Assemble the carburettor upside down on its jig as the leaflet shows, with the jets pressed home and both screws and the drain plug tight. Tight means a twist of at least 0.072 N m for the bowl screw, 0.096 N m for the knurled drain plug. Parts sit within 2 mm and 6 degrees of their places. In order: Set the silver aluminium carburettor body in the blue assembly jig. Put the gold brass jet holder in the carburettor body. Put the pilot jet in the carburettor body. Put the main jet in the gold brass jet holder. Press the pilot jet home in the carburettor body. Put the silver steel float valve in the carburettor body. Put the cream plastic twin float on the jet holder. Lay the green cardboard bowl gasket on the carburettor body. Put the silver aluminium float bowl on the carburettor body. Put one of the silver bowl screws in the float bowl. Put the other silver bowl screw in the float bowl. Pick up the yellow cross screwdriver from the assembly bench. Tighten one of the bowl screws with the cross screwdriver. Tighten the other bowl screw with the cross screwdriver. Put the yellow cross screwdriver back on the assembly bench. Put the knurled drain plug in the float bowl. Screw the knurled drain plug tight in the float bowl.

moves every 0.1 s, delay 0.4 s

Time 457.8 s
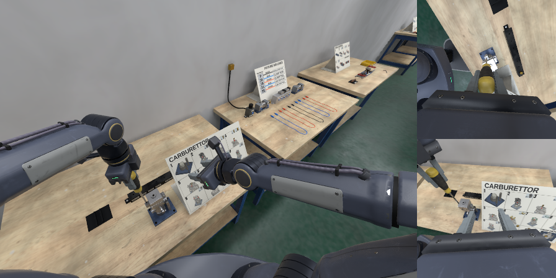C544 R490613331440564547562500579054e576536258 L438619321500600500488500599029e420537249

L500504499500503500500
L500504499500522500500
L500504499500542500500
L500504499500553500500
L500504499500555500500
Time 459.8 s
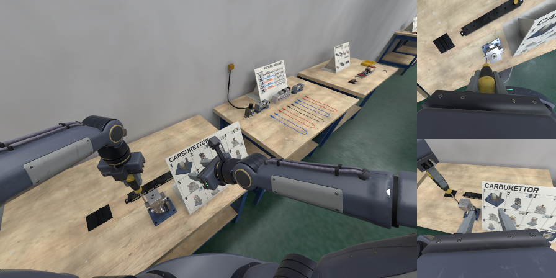C544 R490613331440564547562500579054e576536258 L437620322500600501599500511029e420537249

L500504498500535500500
L500504498500524500500
hold
L500504499499502500500
hold
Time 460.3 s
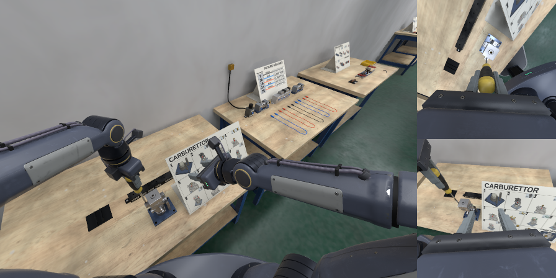C544 R490613331440564547562500579054e576536258 L438620322500600500587500450028e420537249

hold
hold
L500504499500515500500
L500504499500529500500
L501504499499537500500
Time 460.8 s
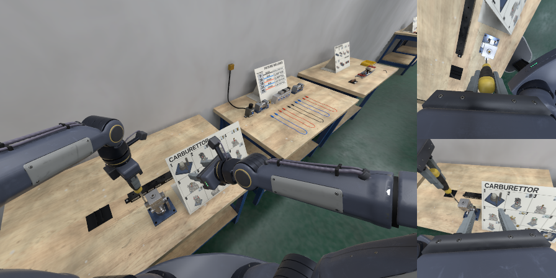C544 R490613331440564547562500579054e576536258 L437620322500600500579500439029e420537249

L501504498499538500500
L500504498500538500500
L500504498500535499500
L500504499500523500500
hold
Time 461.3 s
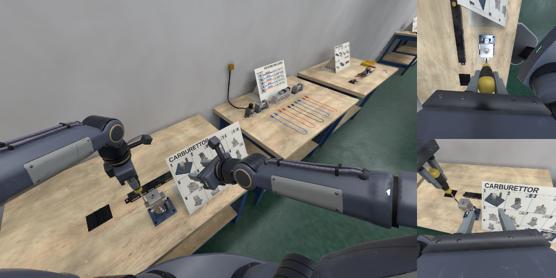C544 R490613331440564547562500579054e576536258 L438620322500600500550500414028e420537249

hold
hold
hold
L500504499499515500500
L500504499499530500500
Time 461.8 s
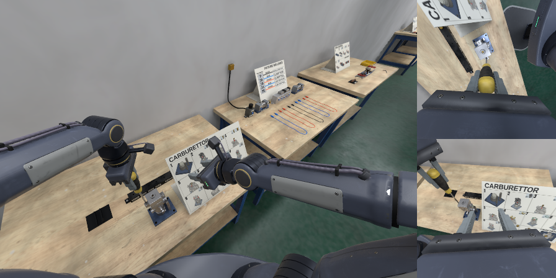C544 R490613331440564547562500579054e576536258 L438620322500600500513500401029e420537249

L500504498500536500500
L501504498500537499500
L501504498499538499500
L501504499499536500500
L501504499499524499500
hold
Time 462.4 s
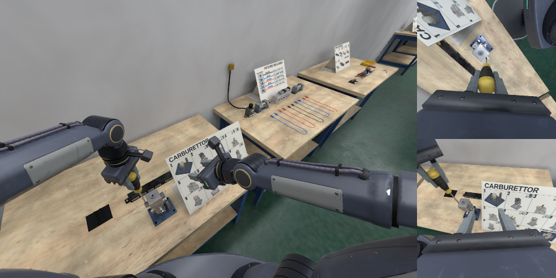C544 R490613331440564547562500579054e576536258 L437620321500600501475500403028e420537249

L501504498500503499500
hold
hold
hold
hold
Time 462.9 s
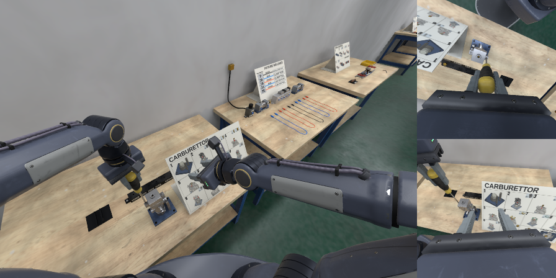C544 R490613331440564547562500579054e576536258 L437620322499600500439500421029e420537250

L501504499499511499500
L501504499499522499500
L502504499499529499500
L502504499500529499500
L502504499500529499500
L502504499499529499500
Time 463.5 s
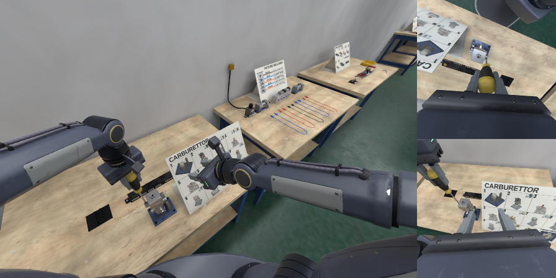C544 R490613331440564547562500579054e576536258 L437620321499600500436500424029e420537249

L502504499499528499500
L502504499500527499500
L502504499500518499500
hold
hold
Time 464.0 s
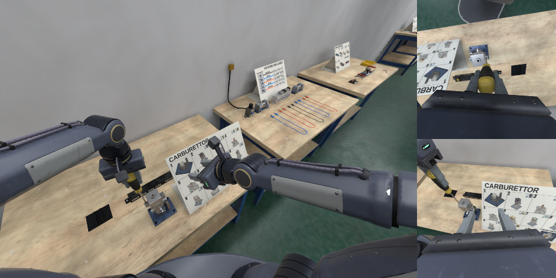C544 R490613331440564547562500579054e576536258 L438620322499600500407499463029e420537250

hold
L500504499499501499500
hold
hold
L501504498
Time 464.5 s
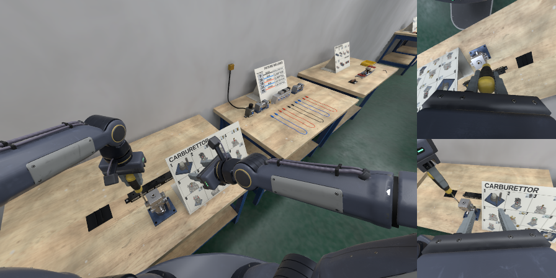C544 R490613331440564547562500579054e576536258 L438620322499600500401499487029e420537250

hold
hold
hold
hold
hold
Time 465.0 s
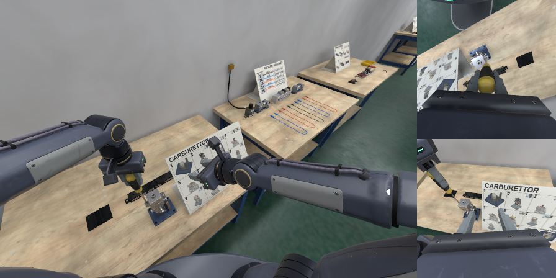C544 R490613331440564547562500579054e576536258 L438620322499600500401499487029e420537250

hold
hold
hold
hold
hold
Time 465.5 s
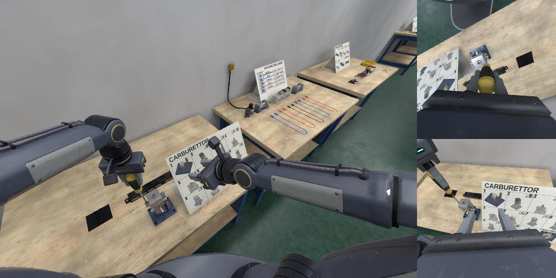C544 R490613331440564547562500579054e576536258 L438620322499600500401499487029e420537250

hold
hold
hold
hold
hold
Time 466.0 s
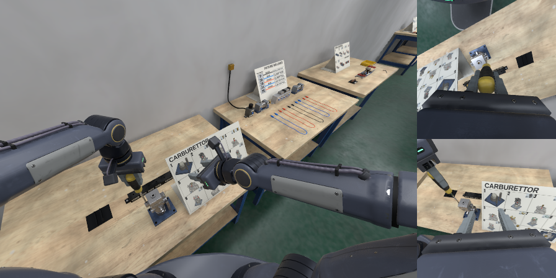C544 R490613331440564547562500579054e576536258 L438620322499600500401499487029e420537250

hold
hold
hold
hold
hold
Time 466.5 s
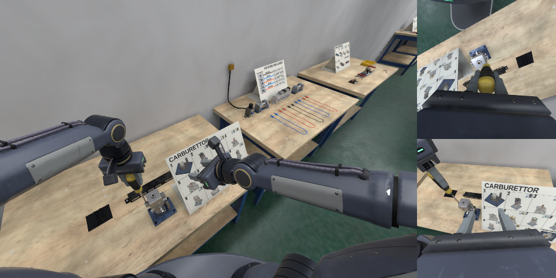C544 R490613331440564547562500579054e576536258 L438620322499600500401499487029e420537250

hold
hold
hold
hold
hold
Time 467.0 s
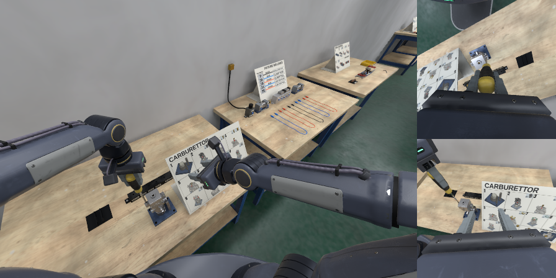C544 R490613331440564547562500579054e576536258 L438620322499600500401499487029e420537250

hold
hold
hold
L501504499500500499500
hold
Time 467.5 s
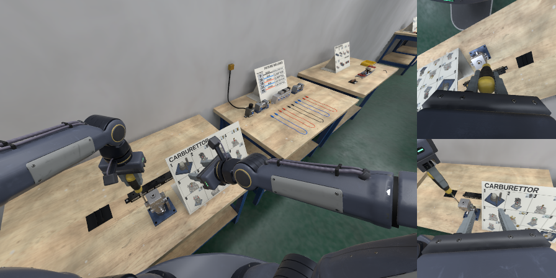C544 R490613331440564547562500579054e576536258 L438620322499600500401499487029e420537250

hold
hold
hold
hold
hold
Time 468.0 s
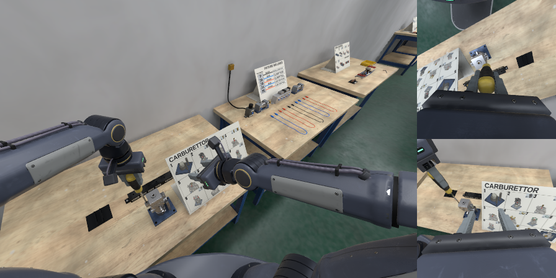C544 R490613331440564547562500579054e576536258 L438620322499600500401499487029e420537250

hold
hold
hold
L501501499
L501499499
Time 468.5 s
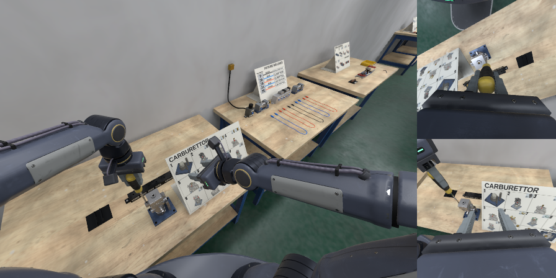C544 R490613331440564547562500579054e576536258 L438620322499600500401499487029e420537250

L501496498
L501494498500497499500
L500495499500479500500
L499497499499458501500
L500499499500448500500
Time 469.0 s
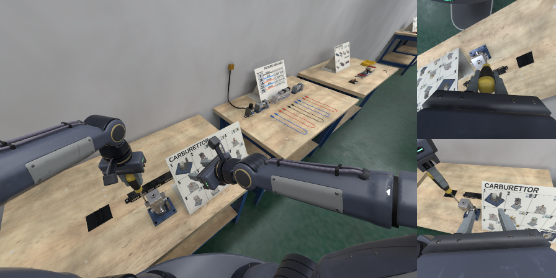C544 R490613331440564547562500579054e576536258 L438620322499600500401499487029e420537250

L501499499500445500500
L501499499500445500500
L500499499500445500500
L500499499500445500500
L500499499500444500500
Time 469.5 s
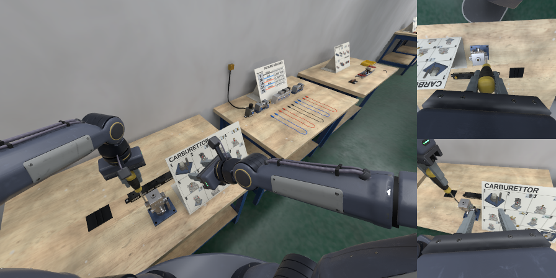C544 R490613331440564547562500579054e576536258 L438619322500600500418500442029e420537249

L500499499500446500500
L500499499500445500500
L501500499500445500500
L501500499500444500500
L501499499500444500500
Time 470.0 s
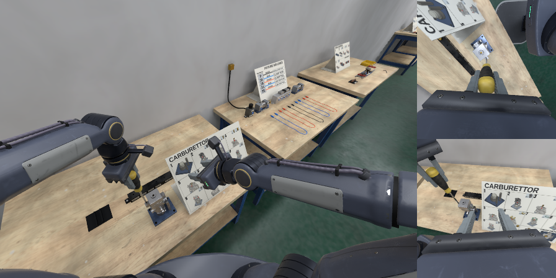C544 R490613331440564547562500579054e576536258 L438619322500600500502500400029e420537249

L500499499500444500500
L500499499500445500500
L500499499500448500500
L500499499500466500500
L500499499500487500500
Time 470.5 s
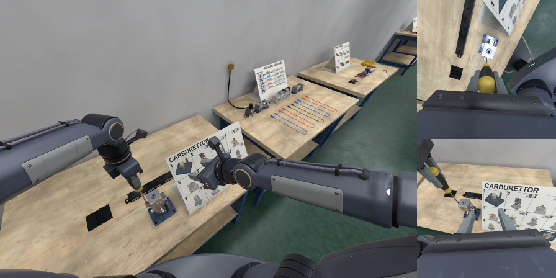C544 R490613331440564547562500579054e576536258 L438619322500600500585500447029e420537249

hold
hold
hold
hold
hold
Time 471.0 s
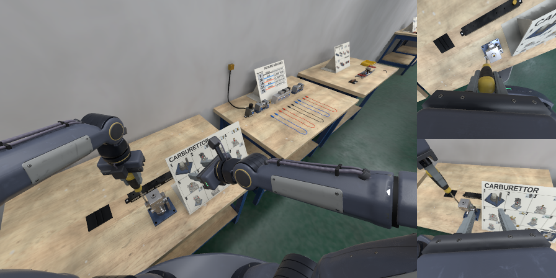C544 R490613331440564547562500579054e576536258 L438619322500600500599500512029e420537249

hold
hold
hold
hold
hold
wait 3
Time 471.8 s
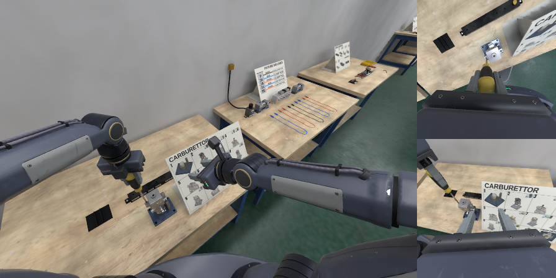C544 R490613331440564547562500579054e576536258 L438619322500600500599500512029e420537249

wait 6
L500500499
L500502498
L500503498
L500503499
L500504499
L501504499500502500500
L501504498500515500500
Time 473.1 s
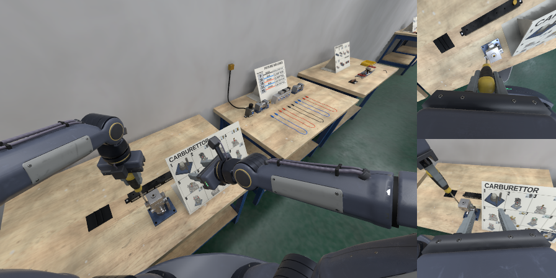C544 R490613331440564547562500579054e576536258 L438619322500600500599500512029e420537249

L501504499500528499500
L500504499499535500500
L501504500500537499500
L501504499500538500500
L501504499499536500500
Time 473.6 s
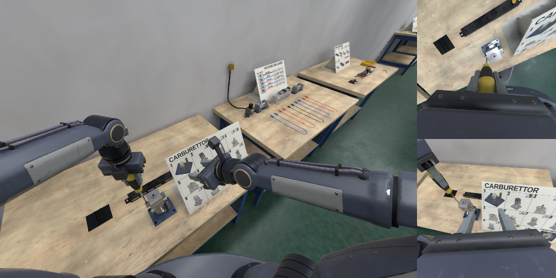C544 R490613331440564547562500579054e576536258 L438620322500600501600500505029e420537249

L501504499500523500500
hold
hold
hold
hold
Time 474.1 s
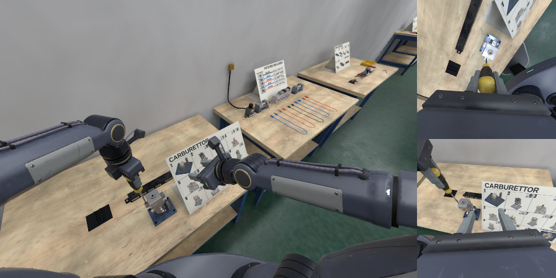C544 R490613331440564547562500579054e576536258 L438620322500600500584500445029e420537250

L500504500500515499500
L500504500500529499500
L500504499500536499500
L501504499500537499500
L501504499500537499500
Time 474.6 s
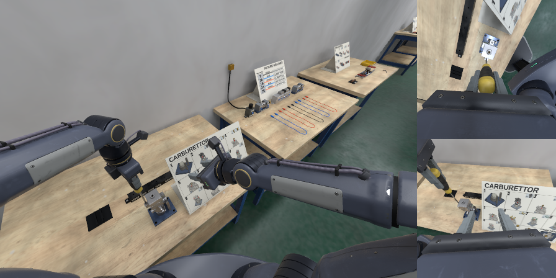C544 R490613331440564547562500579054e576536258 L438620322499600500579501439029e420537250

L500503499500535500500
L500503499500523500500
hold
L501503499
hold
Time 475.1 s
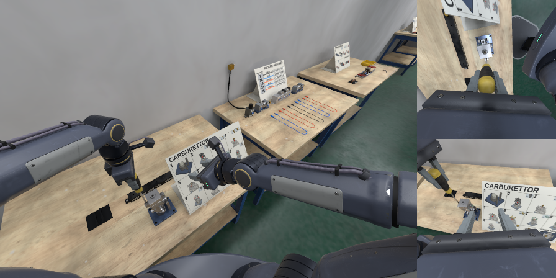C544 R490613331440564547562500579054e576536258 L438620322500600500532500405028e420537250

hold
L501503499500515499500
L501503499500529499500
L501503499500538499500
L501503498500538499500
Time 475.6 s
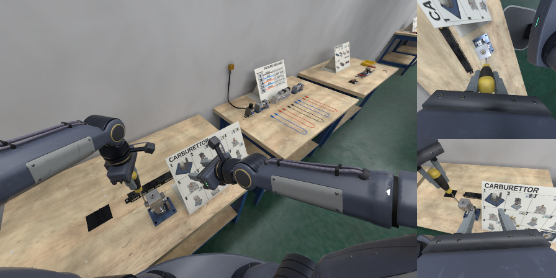C544 R490613331440564547562500579054e576536258 L438620322500600500513500401028e420537250

L501503498500538499500
L501503498500536499500
L501503499500524499500
hold
hold
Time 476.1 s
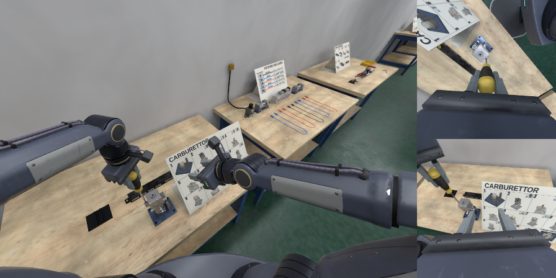C544 R490613331440564547562500579054e576536258 L438620322499600500469500405028e420537250

hold
hold
hold
L500503499500515500500
L500503499500530500500
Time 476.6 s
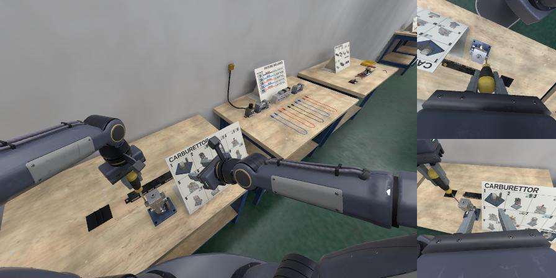C544 R490613331440564547562500579054e576536258 L438620322500600500439500421029e420537250

L500503499500537500500
L501503499500538500500
L501503499500539500500
L501503499500536499500
L500503499500523499500
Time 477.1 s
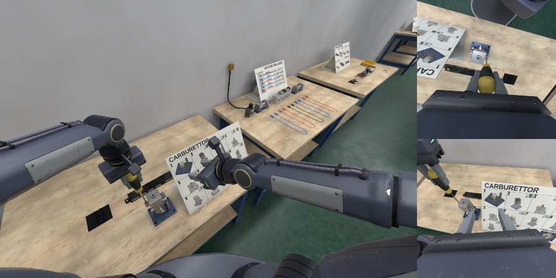C544 R490613331440564547562500579054e576536258 L438620322500600500425500434029e420537250

hold
hold
hold
hold
hold
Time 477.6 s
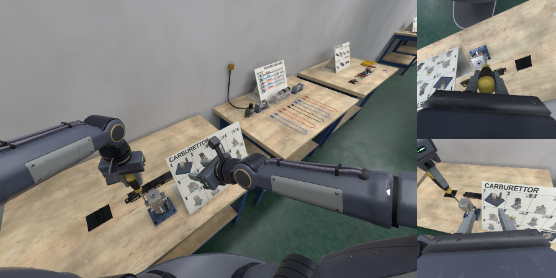C544 R490613331440564547562500579054e576536258 L438620322499600499402499481030e420537250

hold
L502503499
hold
hold
hold
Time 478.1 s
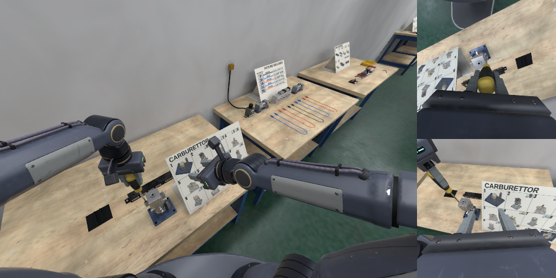C544 R490613331440564547562500579054e576536258 L438620322499600500401499484030e420537250

hold
hold
hold
hold
L502503499
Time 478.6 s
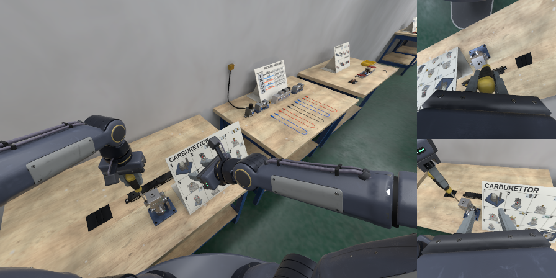C544 R490613331440564547562500579054e576536258 L438620322498600500401499485030e420537250

hold
hold
hold
hold
hold
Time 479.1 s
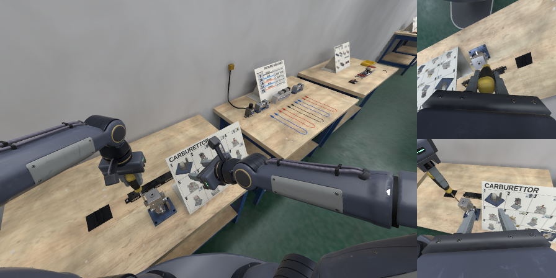C544 R490613331440564547562500579054e576536258 L438620322498600500401498485030e420537250

hold
hold
hold
hold
hold
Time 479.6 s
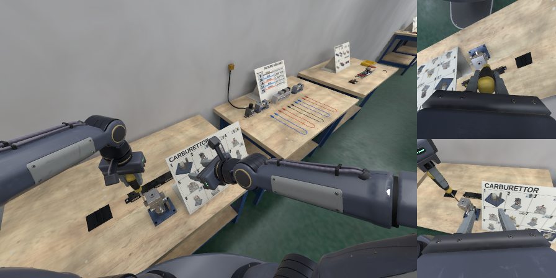C544 R490613331440564547562500579054e576536258 L438620322498600500401498485030e420537250

hold
hold
hold
hold
hold
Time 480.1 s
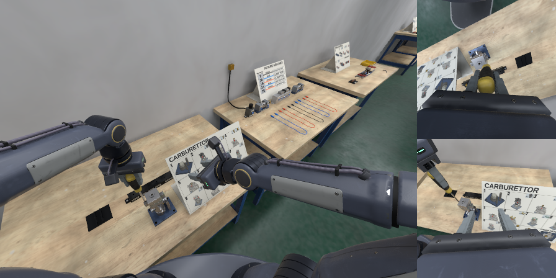C544 R490613331440564547562500579054e576536258 L438620322498600500401498485030e420537250

hold
hold
hold
hold
hold
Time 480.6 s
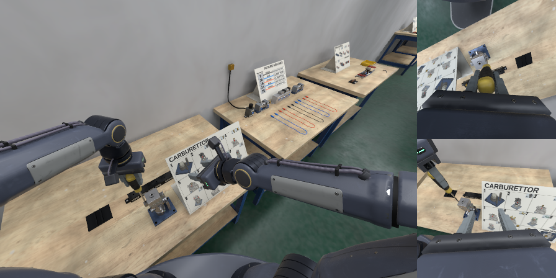C544 R490613331440564547562500579054e576536258 L438621322498600500401499485030e420537250

hold
hold
hold
hold
hold
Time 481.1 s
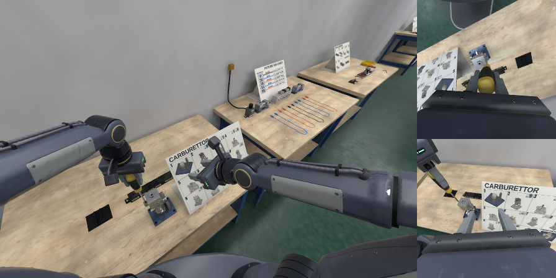C544 R490613331440564547562500579054e576536258 L438621322498600500401498485030e420537250

hold
hold
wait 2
L502502499500503498500
hold
hold
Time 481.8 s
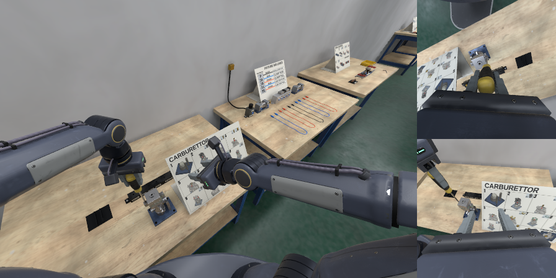C544 R490613331440564547562500579054e576536258 L438621322498600500401498485030e420537250

hold
hold
hold
hold
L502502499500498498500
L502502499500493498500
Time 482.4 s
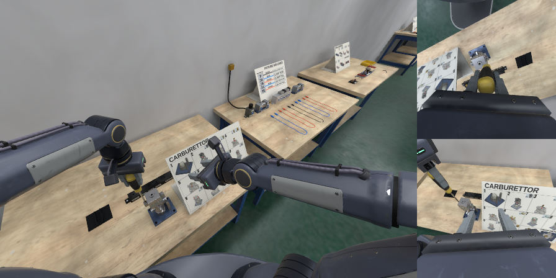C544 R490613331440564547562500579054e576536258 L438621322498600500401498486030e420537250

hold
L501502500500497499500
hold
hold
hold
hold
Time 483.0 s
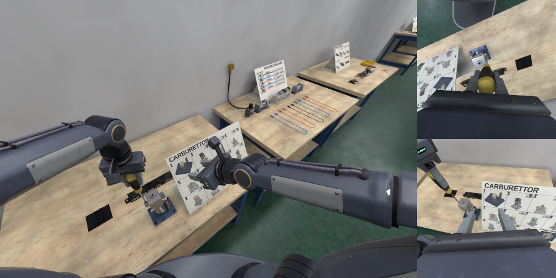C544 R490613331440564547562500579054e576536258 L438621322500600500402499480030e420537250

hold
hold
hold
hold
hold
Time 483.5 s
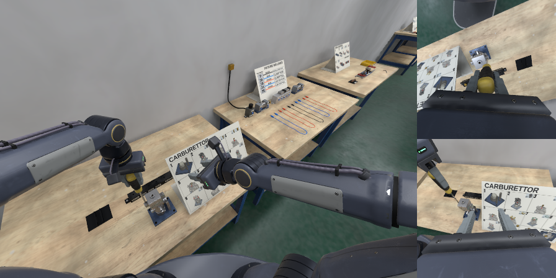C544 R490613331440564547562500579054e576536258 L438621322500600500402499479030e420537250

hold
hold
hold
hold
hold
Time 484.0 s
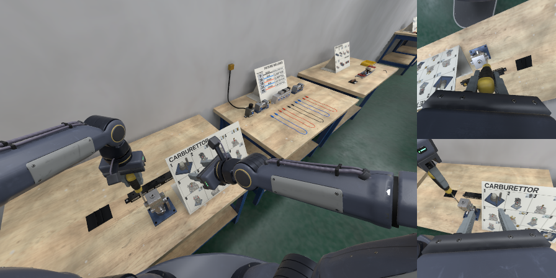C544 R490613331440564547562500579054e576536258 L438621322500600500402500479030e420537250

hold
hold
hold
hold
hold
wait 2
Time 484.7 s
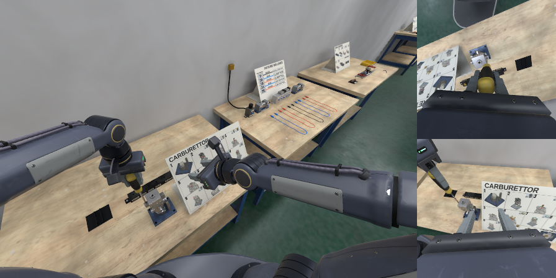C544 R490613331440564547562500579054e576536258 L438621322499600500402499479030e420537250

hold
hold
hold
hold
hold
hold
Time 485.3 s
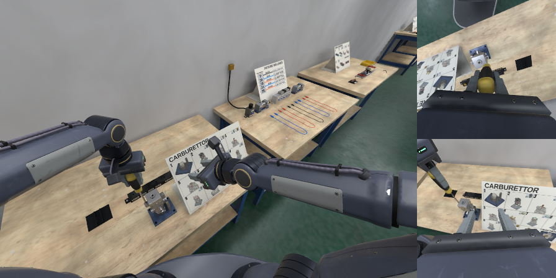C544 R490613331440564547562500579054e576536258 L438621322499600500402500479030e420537250

hold
hold
hold
L501501499
L501499499
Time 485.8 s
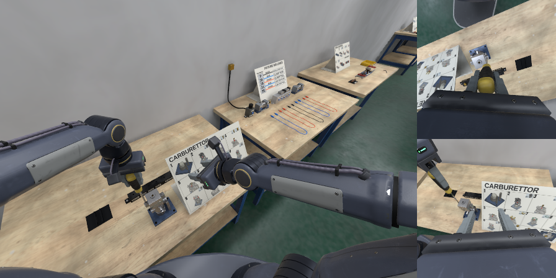C544 R490613331440564547562500579054e576536258 L438621322499600500402499479030e420537250

L501497499
L501495499
L501493499
L501492498
L500494498
